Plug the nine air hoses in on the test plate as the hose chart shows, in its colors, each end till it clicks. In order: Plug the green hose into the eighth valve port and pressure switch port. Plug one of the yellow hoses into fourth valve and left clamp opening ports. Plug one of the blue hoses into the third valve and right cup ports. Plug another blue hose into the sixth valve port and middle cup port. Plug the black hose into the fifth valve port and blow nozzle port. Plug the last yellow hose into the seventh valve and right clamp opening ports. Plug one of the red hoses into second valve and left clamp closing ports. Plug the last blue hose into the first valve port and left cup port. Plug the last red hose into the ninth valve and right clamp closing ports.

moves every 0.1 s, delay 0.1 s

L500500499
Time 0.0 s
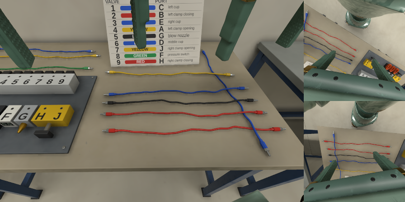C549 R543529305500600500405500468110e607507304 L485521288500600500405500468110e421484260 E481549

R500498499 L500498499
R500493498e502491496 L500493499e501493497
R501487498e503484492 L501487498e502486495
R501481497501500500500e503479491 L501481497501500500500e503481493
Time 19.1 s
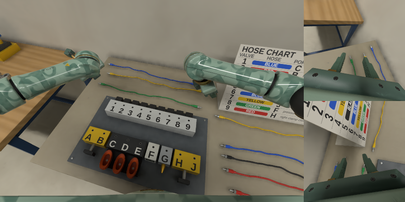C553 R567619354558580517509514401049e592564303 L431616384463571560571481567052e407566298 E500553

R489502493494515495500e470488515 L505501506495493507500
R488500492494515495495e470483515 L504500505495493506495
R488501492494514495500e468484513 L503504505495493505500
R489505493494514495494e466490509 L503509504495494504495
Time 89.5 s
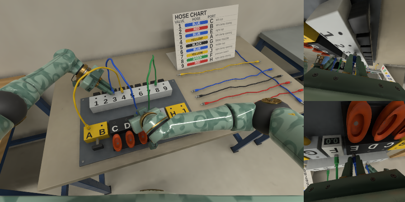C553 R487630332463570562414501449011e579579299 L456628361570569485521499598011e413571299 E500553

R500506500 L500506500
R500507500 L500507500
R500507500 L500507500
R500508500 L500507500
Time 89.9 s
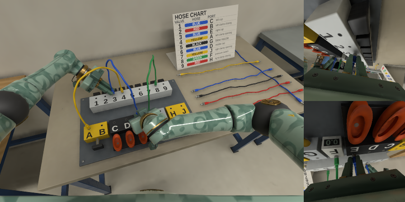C553 R487631332463569562414501449011e579580299 L456629361571569485521499598011e414571299 E500553

L500506500
R500506500 L500506500
R500507500 L500507500
R500508500 L500508500
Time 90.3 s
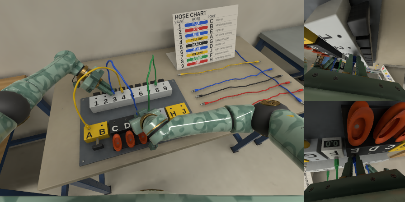C553 R487632332463569563414501449011e579580299 L456629361571569486521499598011e414572300 E500553

R500509500 L500509500
hold
hold
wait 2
R500506500 L500506499
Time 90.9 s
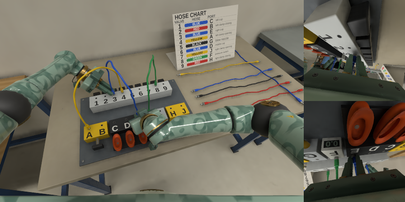C553 R487632332463568563414501449011e579581299 L456629361571569486521499598011e415572300 E500553

R501503500 L500502499
R501501500 L500500499
R501499500 L500499499
hold
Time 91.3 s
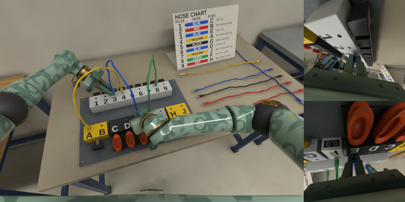C553 R487631331463570562414500448011e579580298 L457629360570570485521499598011e413572298 E500553

hold
hold
R501499500500500500515 L500499499500500500515
R501499500500500500514 L500499499500500500514
hold
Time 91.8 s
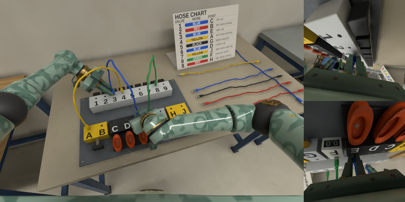C553 R488631332463570561414500448026e579580298 L457629360570570486521499598026e413572298 E500553

L500499500
R502495496500500499500 L495495501
R507486490500500498500 L488486502500499501500
R513476486500500497500 L481477500501498502500
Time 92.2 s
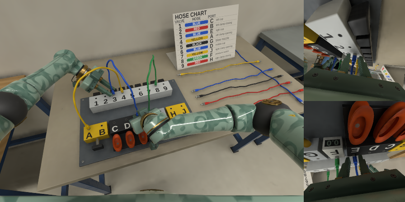C553 R488630330464571561414501448025e581579298 L455627361570570486521499598025e411570298 E500553

R517468485499499495500e512484506 L475470498503497504500
R520465487498498492500e511477510 L472465496504496505500
R523463489497498490500e510474511 L472463494504494506500
R526462491496498488505 L472463493504493507504
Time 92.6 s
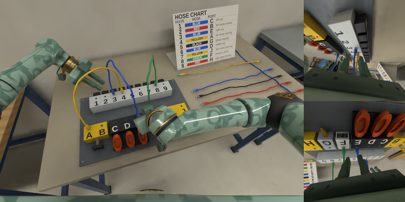C553 R496616325469575559416508446025e586571302 L444613360566575493515496599025e396564291 E500553

R528461492496498487500 L472463492505493508500
R530460494496497486500 L473463492506492509500
R532461496495496485500 L474465491506491510500
R533463498495496484500 L475467491507491510500
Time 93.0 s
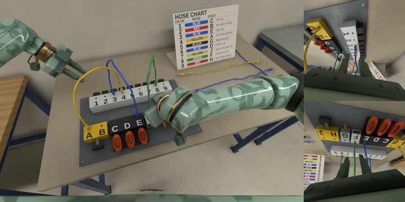C553 R509599322482582553421520442030e591555306 L432597357555583507504489599029e383555281 E500553

R534465499495496484500 L476469492508491510500
R534469500494495485504 L477472492507490511500
R534473501494495485500 L478474493507490511500
R534476502494495485497 L480477493508490511500
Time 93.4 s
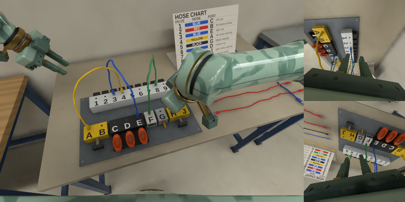C553 R523585321497589546432532434034e598537305 L421584353538589524492477597029e375548272 E500553

R533479502493495485500 L481481493508490511500
R533482503493494486500 L483485494508490510500
R533486504493494487500 L484488495508490510500
R534490505493494488500e515492489 L486491495508490510500
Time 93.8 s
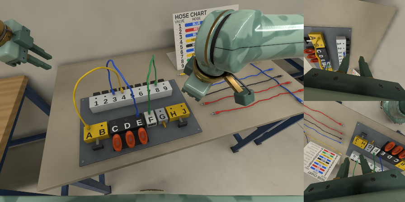C553 R538577323512592538445538425031e605527300 L413576350519590540482463591029e371544265 E500553

R533493505494493488500e514497490 L488495496508490510500
R526496504495495491500 L491498497506492508500
R512498502497498496500 L496499499
hold
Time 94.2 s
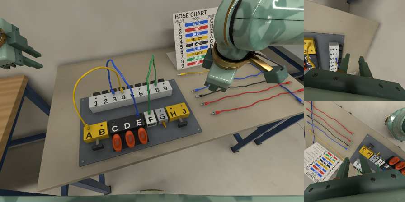C553 R550574324522592532458538418031e610526297 L408574349501586551476451584029e369543262 E500553

R500500500500500499500
hold
B500498500
B503492500
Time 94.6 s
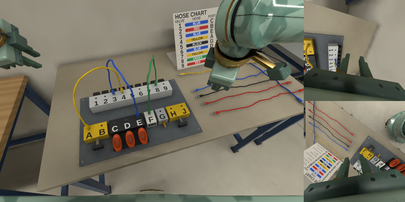C553 R550574324523592532458539418031e610526297 L408574349502586550476451584029e370543262 E500553

B507484500
B511475500
B514467500
B517460500
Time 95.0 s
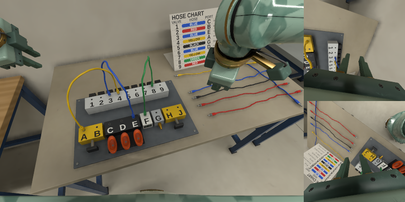C553 R550574324523592532458539418031e612526298 L408574349502586550476451584029e372543263 E500553

B520453500
B523447500
B525444499
R501500500 B526440499
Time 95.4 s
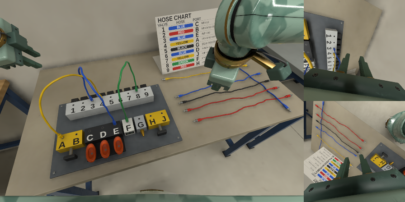C553 R550574324523592532458539418031e613526299 L408574349502586550476451584029e373543264 E500553

B527438500
B527437500
B527438500
B526439500
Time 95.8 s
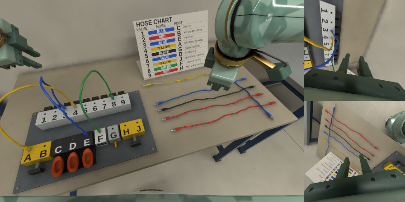C553 R550574324523592532458539418031e613526299 L408574349502586550476451584029e373543264 E500553

B524443500
B523446499
B521452499
B518459500
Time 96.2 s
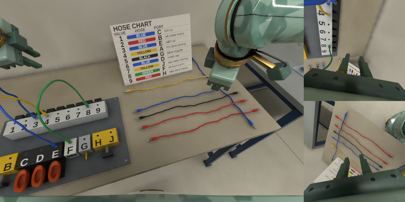C553 R550574324523592532458539418031e612526298 L408574349501586550476451584029e372543263 E500553

B515466500
B512473500
B508482500
B504491500
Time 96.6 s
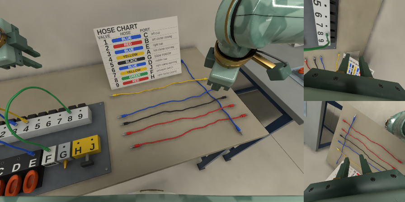C553 R550574324522592532458538418031e610526297 L408574349501586550476451584029e370543262 E500553

hold
hold
hold
hold
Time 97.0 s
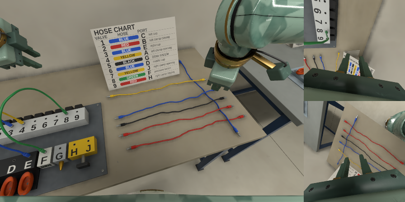C553 R550574324523592532458539418031e610526297 L408574349502586550476451584029e370543262 E500553

hold
hold
R501500501500499499500 L501501498500500501500
R510507510498496497500 L507507494498497505500
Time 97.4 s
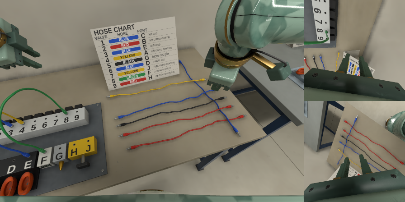C553 R550574325523592532459539418031e610526297 L409574349501586550476451584029e370543262 E500553

R521514521495492495500 L515515490495495509500
R529519529493488493500 L522521488494493512500
R531522533493486491500 L525525486492492514500
R531523534494486490500 L525526486491492515500
